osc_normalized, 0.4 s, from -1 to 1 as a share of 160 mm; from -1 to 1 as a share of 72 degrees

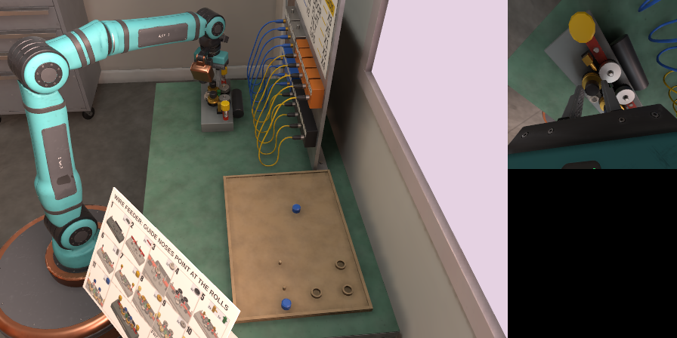R 668 171 99, 0 0 -100, 73 -69 1, 33. Base. Camera 192 -1101 1018, 32 63 -71, 90 -44 2

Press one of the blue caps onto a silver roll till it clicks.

[-0.019, -0.082, 0.253, -0.001, 0.000, 0.005, 0.35, 0.000, 0.000, 0.000]
